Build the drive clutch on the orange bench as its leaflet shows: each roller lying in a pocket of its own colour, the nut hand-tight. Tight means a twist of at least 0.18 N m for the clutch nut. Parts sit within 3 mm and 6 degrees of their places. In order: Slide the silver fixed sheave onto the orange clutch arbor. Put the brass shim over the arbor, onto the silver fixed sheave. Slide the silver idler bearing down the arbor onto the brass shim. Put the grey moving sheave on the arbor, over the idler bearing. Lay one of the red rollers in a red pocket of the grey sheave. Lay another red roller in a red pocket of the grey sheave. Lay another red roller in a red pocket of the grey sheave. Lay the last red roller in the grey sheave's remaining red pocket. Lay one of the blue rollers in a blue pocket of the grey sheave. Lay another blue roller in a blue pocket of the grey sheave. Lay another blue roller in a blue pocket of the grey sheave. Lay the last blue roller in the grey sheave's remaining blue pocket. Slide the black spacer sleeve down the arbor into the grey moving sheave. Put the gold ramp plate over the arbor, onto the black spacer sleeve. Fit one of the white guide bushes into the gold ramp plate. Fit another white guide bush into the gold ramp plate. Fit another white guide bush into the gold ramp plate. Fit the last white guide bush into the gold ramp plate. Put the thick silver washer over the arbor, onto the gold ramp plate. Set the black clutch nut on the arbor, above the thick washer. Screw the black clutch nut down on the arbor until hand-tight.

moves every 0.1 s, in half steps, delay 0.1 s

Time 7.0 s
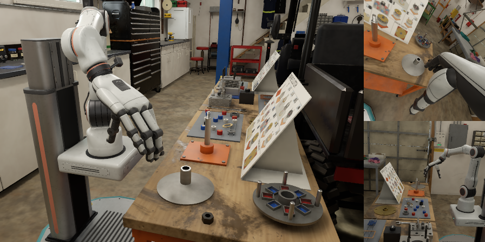C519 R466575419499600501590501456136t521485675i530648677m506649678r482650673l460647646e412496528

E438485
E430483
E445487
hold
hold
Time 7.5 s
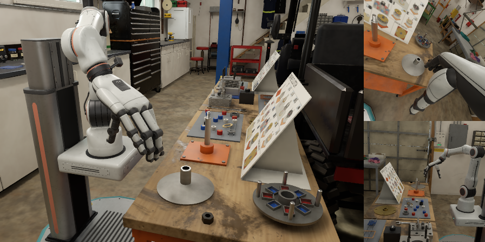C519 R466575419499600501590501456136t521485675i530648677m506649678r482650673l460647646e412496528

hold
hold
hold
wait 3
Ri501500500m501500500r500482502l500495503
Ri503500500m502500500r500445491l503462510
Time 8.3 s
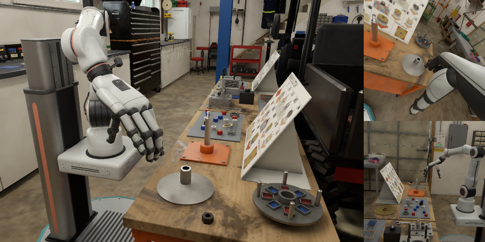C519 R466575419499600501590501456136t521485675i530648677m506649678r482650673l460647646e412496528

Ri503500500m503500500r502414454l509421491
Rr504430429l510416449
Rr502469438l505451434
Ri501500500r501494471l501490454
Rl501501485
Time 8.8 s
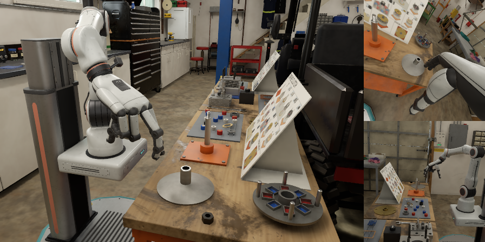C519 R466575419499600501590501456136t521484675i533648677m509649678r485557602l469553596e412496528

Rt500501500i500497501m500499500r501500494l501501493
R513502499t500506502i500491501m500493500
R533504496t500511501i500486501m500488500l500501496
R558508493t500515501i500488500m500488500
R579510490t500512500i500490500m500488500
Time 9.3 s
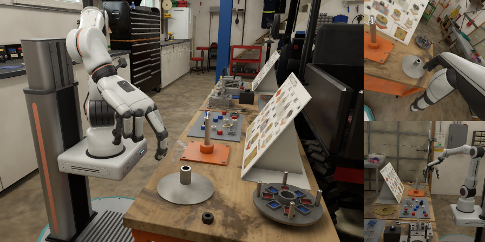C519 R471575418499600501590502456123t521493677i534636678m509640678r486557594l470555585e412496527

R588512490t500510500i500489500m500488500
R592512488t500512500i500489500m500488500
R586512491498502496500t500512500i500490500m500488500
R580510492t500511500i500489500m500488500
R560506492t500510500i500489500m500488500
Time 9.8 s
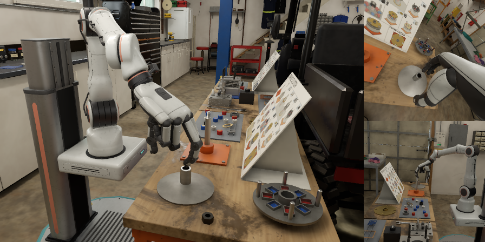C519 R492579416498600502589503455090t521511677i533621678m509623678r486557594l470555585e416496515

R543504493t500509500i500489500m500488500
R523502498t500509500i500495500m500495500
Rt500502500i500497500m500496500
Rt500503500
Ri500497500m500498500
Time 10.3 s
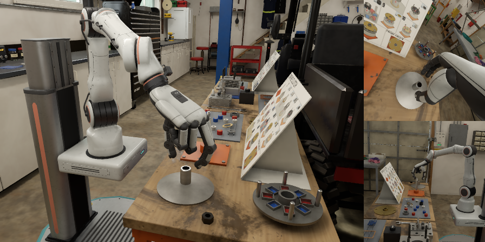C519 R502580414499600502589502455064t522524677i533608678m509609678r486557594l470555585e419496510

R500498500t500501500
R500504500t500505500i500496500m500496500
R500512500t500502500i500498500m500499500
R501524497t500512498i500494499m500495499r500500497l500500498
R501532497497500499500t500503500i500499500m500498500r499500500l501500500
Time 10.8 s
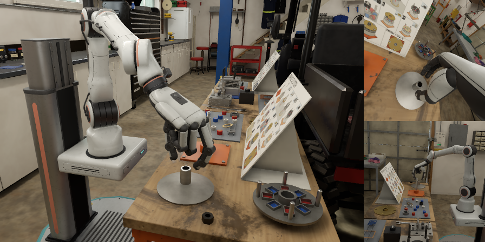C519 R503582414499600501589501455056t522527677i533604678m509605678r486557594l470555585e419496510

R502536499t500508499i500496499m500496499r500500499l501500499
R502534499t500497500i500502500m500500501r500500501l500500501
R502528499t500497500l500500501
R499518498
R500508500
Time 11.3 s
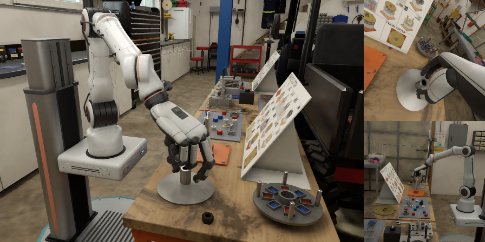C519 R503591413499600500589501455050t521531676i533602678m509603678r486557593l470555584e421496508

R498502501
hold
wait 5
R499498503
hold
hold
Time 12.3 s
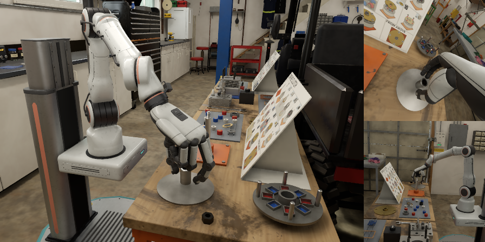C519 R503591413500600500589500455051t521530676i533603678m509603678r486557594l470555585e421496508

R500498500
Rt500503500i500497500m500495499
R498498501t500504500i500496500m500494499
R496500502t500504500i500496500
Rt500503500i500496500m500496500
Rt500503500i500496500m500496500
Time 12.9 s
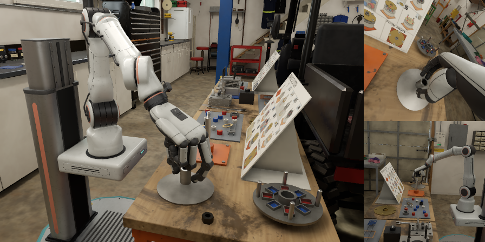C519 R503591413500600500589500455043t522534676i533599678m508597677r486557594l470555585e420496508

Rt500503500i500496500m500496500
R499498503t500503500i500496500m500496500
Rt500503500i500496500m500496500
Rt500503500i500496500m501496500
Rt500504500i500496500m501496500
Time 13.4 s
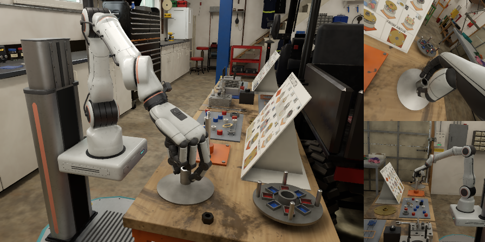C519 R503591414500600500589500455032t522538676i533592678m508591678r486557594l470555585e420496508

Ri500496500m500496500
Rt499504500i500496500m500496500
Rt499499500i500496500m500496500
Ri500496500m500501500
Ri500495500m500501500
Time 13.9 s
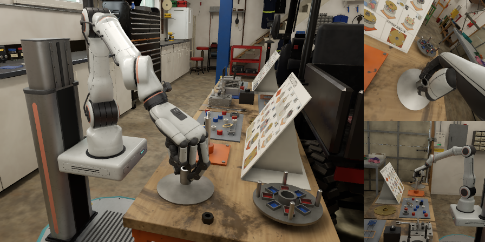C519 R503591414500600500589500455025t522540677i533587678m509586678r486557594l470555585e420496508

Rt500502500i501500500m500499500
Rt501514497i499495498m499493498r500500498l500501498
Rt502520495i498492497m499490496r500500496l501501496
Rt501517496r500500496
Rt501519495i498491497m500491496r500500496l501501496
Rt502522493i498490496m500489495r500500496l501501497
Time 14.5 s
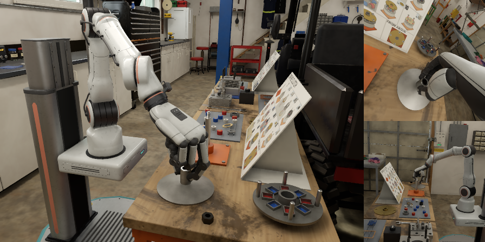C519 R503591414500600500589500455021t521542676i533584678m508585678r486557590l470556581e420496508

Rr500500496l501501497
Rt502523493i498489496m499488495r500501496l500501497
Rr500501496l500501497
R500494500
R500480500r499501496l500501497
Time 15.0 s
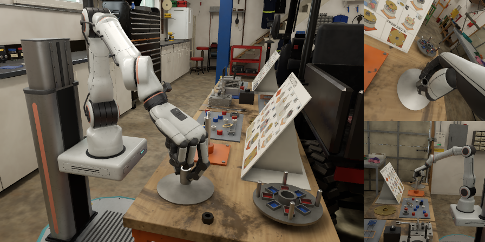C519 R503591414500600500589500455020t521543676i533584677m508585677r486558584l470558576e420496508

R501460502t502524493i498488496m500488495l500501497
R504436514t502528491i498487496m500486494r499502498
R505422526t502531490i498485495m500484493r500502499
R511420537t502532489r500502499
R513426542i497484494m499483492r500502499
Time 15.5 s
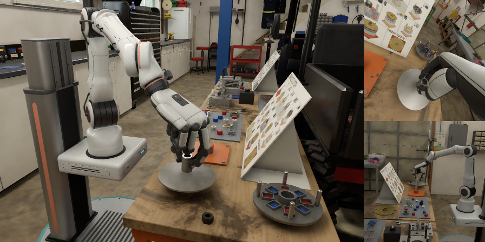C519 R504581416500600500589500455020t521543676i534584678m509585678r486560580l469559573e418496512

R514432544
R514432544
R515428546
R513430547
R513432547
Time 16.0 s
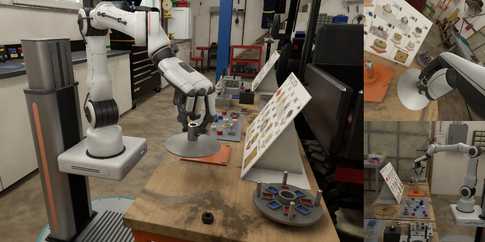C519 R507562428500600499589500455020t521543676i534583678m509585678r486561580l469559572e413496520

R516436548
R518448553
R519464560
R522482567
R523494573
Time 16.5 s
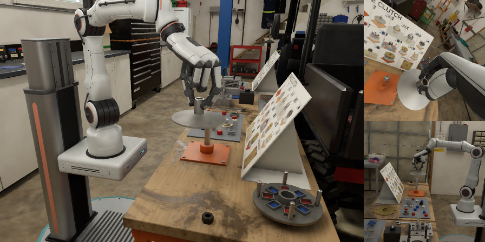C519 R512549442500600499589500455020t520543676i534583678m509585678r486561580l469559572e407496525

R525500577
R524500575
R522500567
R518498558
R514498544
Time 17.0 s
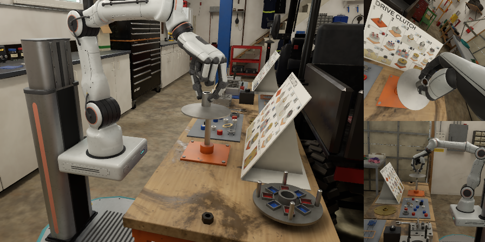C519 R519549462500600499589500455019t520543676i534583678m509585678r486561580l469559572e400497527

R509498529
R504496514
hold
hold
Rt504532489i497485495
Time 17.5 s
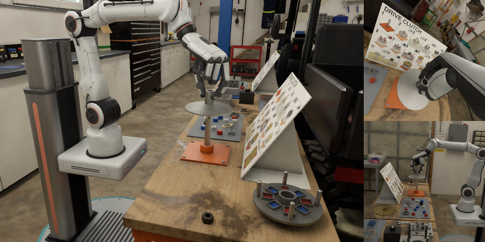C519 R521550469500600500589500455019t520543676i534583678m509585678r486561580l469559572e398498526

hold
hold
hold
R498498501
R498502501
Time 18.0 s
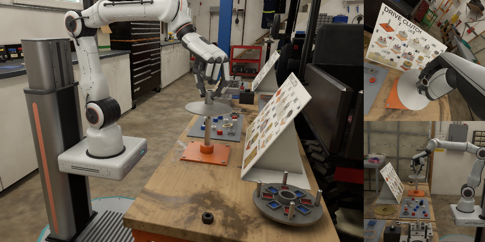C519 R521550469500600500589500455019t521544676i534583678m509585678r486561580l469559572e398498526

R497506499
R499506498
R499506498
R498506501
R498506501
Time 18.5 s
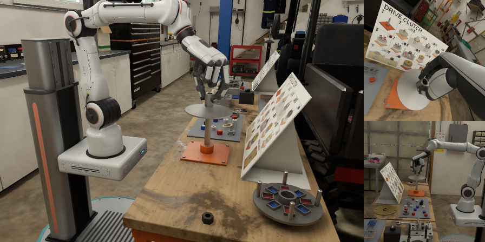C519 R521552469500600500589500455019t521544676i534583678m509585678r486561580l469559572e398498526

R498506501
R499506498
R499506498
R497508499
R498508501
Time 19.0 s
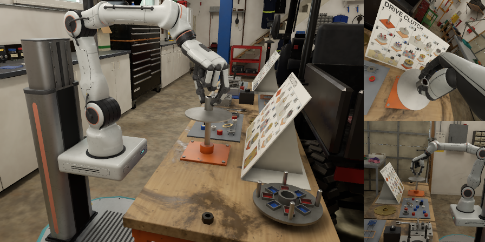C519 R521555469500600500589500455019t521544676i534583678m509585678r486561580l469559572e398498526

R500506500
R500504500
R498506501
R498506501
R498508501
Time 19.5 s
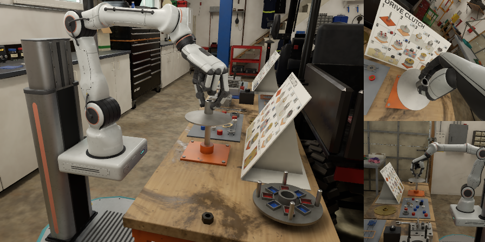C519 R521558469500600500589500455019t521544676i534583678m509585678r486561580l469559572e398498526

R497506499
R499506498
R500506500
R498508501
R498506501
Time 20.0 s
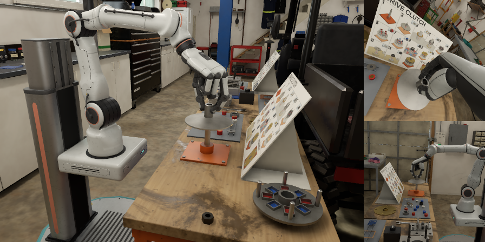C519 R521561469500600500589500455019t521544676i534583678m509585678r486561580l469559572e398498526

R497504499
R497506499
R499506498t505532489i496485494m499482492
R500506500
R498506501
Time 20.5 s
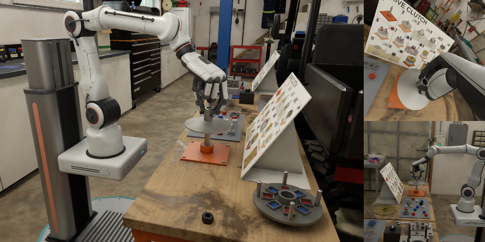C519 R521565469500600500589500455019t521544676i534583678m508585678r486561580l469559572e398498526

R497506499
R497506499
R498506501
R500506500
R499506498
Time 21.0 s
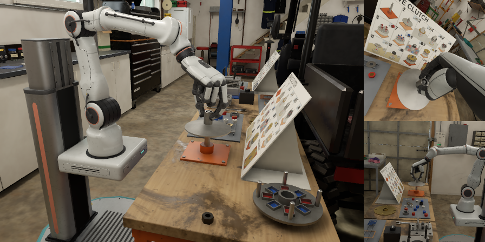C519 R521568469500600500589500455019t523543676i533584678m508584678r486561580l469559572e398498526

R497506499t502532489i497484494
R498506501
R500506500
R499506498
R497506499
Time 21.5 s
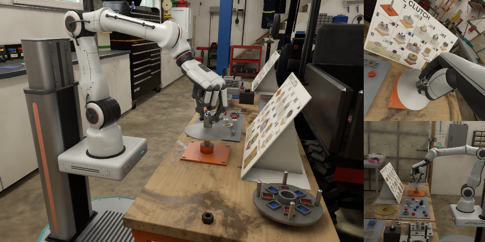C519 R521571469500600500589500455019t522543676i533584678m508584678r486561580l469559572e398498526

R497506499
R500506500t501532489m500484492
R499506498
R499506498
R497506499
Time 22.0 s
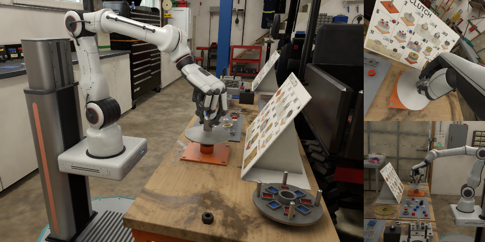C519 R521574469500600500589500455019t522543676i533584678m508584678r486561580l469559572e398498526

R498508501
R500508500
R499508498
R497506499
R498506501t500532488
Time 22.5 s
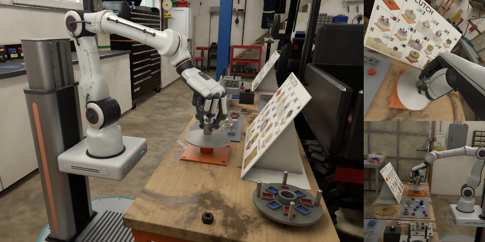C519 R521577469500600500589500455020t522543676i533584678m509584678r486561580l469559572e399497526

R500506500
R499506498
R497506499
R497508499
R499508498
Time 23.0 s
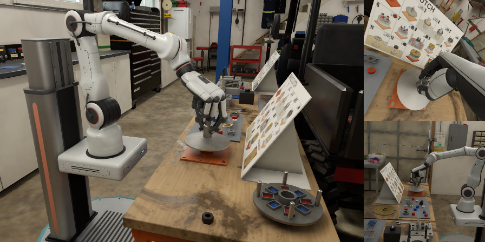C519 R521580469500600500589500455019t521543676i533584678m509585678r486561580l469559572e399497526

R499508498
R498506501
R498506501
R497506499
R497506499
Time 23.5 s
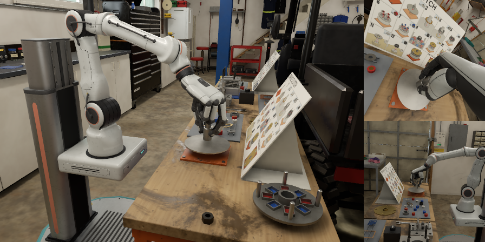C519 R521582469500600500589500455019t521543676i533583678m509585678r486561580l469559572e399497525

hold
R500496500
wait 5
R499500498t500516495i499493497m500491496
Rt501500500i500499500m500499500
Rt500499500i500501500m500501500
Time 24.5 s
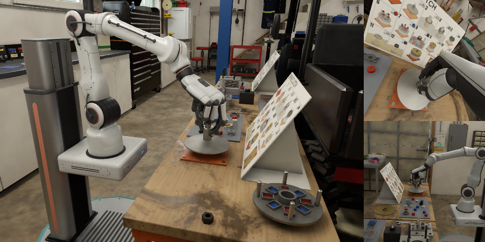C519 R521582469500600500589500455020t521542676i534583678m509585678r486561580l469559572e400497525

Rt500499500i499502500m500502500
Rt499499500i499502500m500502500
R498500501t500498500i500503500m500503500
Rt500493500i500511500m500511500r500497504l500498504
Rt500488500i500518500m500515500r500496505
Rt500488500i500516500m500515500r500498509l501497508
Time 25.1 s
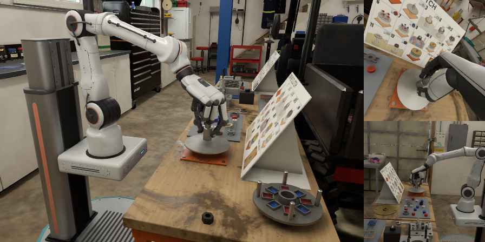C519 R521582469500600500589500455031t521538677i533589678m509591678r486560581l469559573e400497525

Rt500494500r500499505
Rr500500503l500500504
Rt501500500r500500503l500500502
R500492500r500500503l500500503
R500480500r500500503
R500464500r500500503l501500502
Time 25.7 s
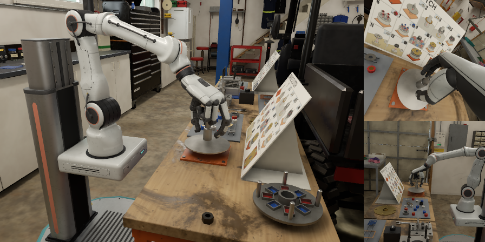C519 R521582469500600500589500455057t521527676i533605678m509605678r486558591l469556582e400497525

R499446498
R499436498
R499436498
R500442500
R498448501
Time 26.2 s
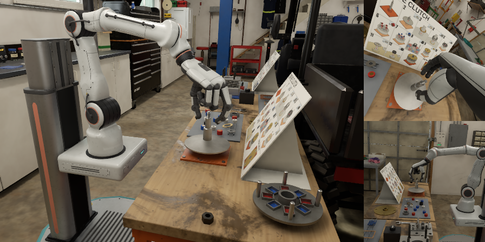C519 R521569469500600500589500455057t521527676i533605678m509605678r486557593l470556584e398498526

R498456501
R500468500
R500480500
hold
hold
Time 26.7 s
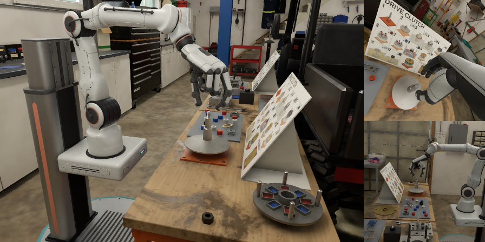C519 R521557469500600500589500455057t521527676i533605678m509605678r486558593l470556584e398498526

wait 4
R499500498
hold
R499500498
hold
hold
hold
Rt500496501i499506502m500494497
Rt500483503i496519503m499475482
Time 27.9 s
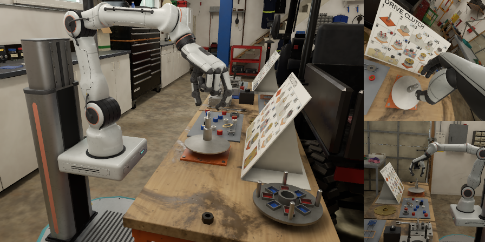C519 R521558469500600500589500455057t521527677i533605678m509605678r486558593l470556584e398498526

Rt500468501i494534500m499458454
Rt500465498i491530498m500466441
Rt500474496i492521496m501484451
Ri494510497m501497479
Rm501499492
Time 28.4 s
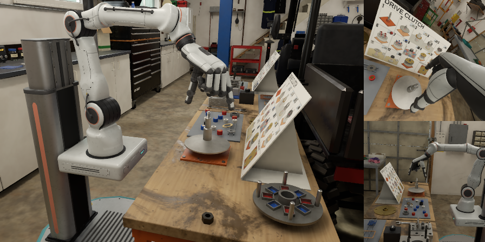C519 R521557469500600500589500455096t521486676i523645677m508562611r486558593l470556584e398498526

Rm500500495
R501500502t500502501i500497501
R504500509500492500500t500508502i500492502m500501498
R508500518500484500500t500512501i500489501
R512500532500476500500t500513501i500489501
